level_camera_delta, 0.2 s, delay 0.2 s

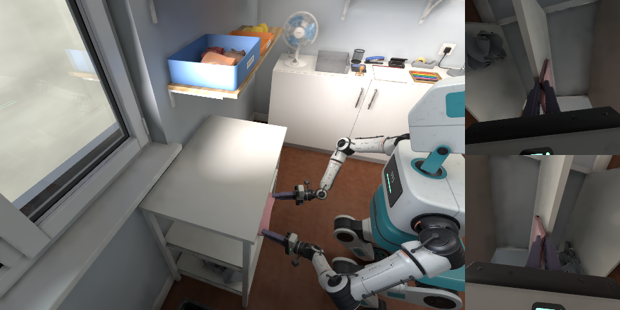R 218 1075 844, -98 18 9, 18 98 -1, 9. L 138 1077 613, -83 18 54, -15 -98 9, 11. Base. Camera 1545, -2 66 75, 100 2 0

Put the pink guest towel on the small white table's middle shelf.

R502499499500500500499 L500500500500500500498 B500500500
